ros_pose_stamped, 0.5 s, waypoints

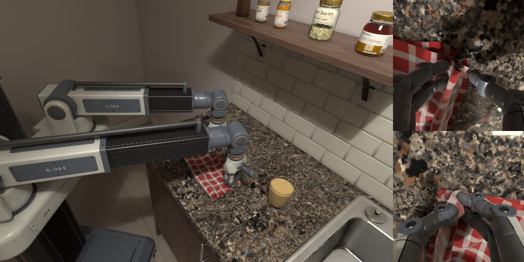R 691 147 27, 9 9 -99, -62 -77 -12, 0, tips 0 -7 146, 12 5 146, -12 4 147. L 594 308 38, 1 0 -100, 69 72 0, 24, tips 0 22 146, 12 -20 146, -12 -20 146. Camera 646 -485 744, -14 78 -61, 98 19 2
right_pose: {position: {x: 0.6914, y: 0.1475, z: 0.0272}, orientation: {x: -0.941, y: 0.332, z: -0.028, w: 0.055}}
right_gripper: {position: 0.0000}
right_thumb: {thumb_x: 0.0000, thumb_y: -0.0072, thumb_z: 0.1459}
right_index: {index_x: 0.0115, index_y: 0.0050, index_z: 0.1465}
right_middle: {middle_x: -0.0115, middle_y: 0.0044, middle_z: 0.1473}
left_pose: {position: {x: 0.5944, y: 0.3080, z: 0.0381}, orientation: {x: 0.372, y: 0.928, z: 0.001, w: 0.003}}
left_gripper: {position: 0.0244}
left_thumb: {thumb_x: 0.0000, thumb_y: 0.0215, thumb_z: 0.1455}
left_index: {index_x: 0.0115, index_y: -0.0199, index_z: 0.1462}
left_middle: {middle_x: -0.0115, middle_y: -0.0201, middle_z: 0.1464}

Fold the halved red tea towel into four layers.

right_pose: {position: {x: 0.6914, y: 0.1474, z: 0.0272}, orientation: {x: -0.941, y: 0.332, z: -0.028, w: 0.056}}
right_thumb: {thumb_x: 0.0000, thumb_y: 0.0273, thumb_z: 0.1218}
right_index: {index_x: 0.0115, index_y: -0.0207, index_z: 0.1306}
right_middle: {middle_x: -0.0115, middle_y: -0.0241, middle_z: 0.1300}
left_pose: {position: {x: 0.5952, y: 0.3081, z: 0.0592}, orientation: {x: 0.372, y: 0.928, z: 0.001, w: 0.004}}
left_gripper: {position: 0.0249}
left_thumb: {thumb_x: 0.0000, thumb_y: 0.0218, thumb_z: 0.1452}
left_index: {index_x: 0.0115, index_y: -0.0202, index_z: 0.1459}
left_middle: {middle_x: -0.0115, middle_y: -0.0201, middle_z: 0.1463}
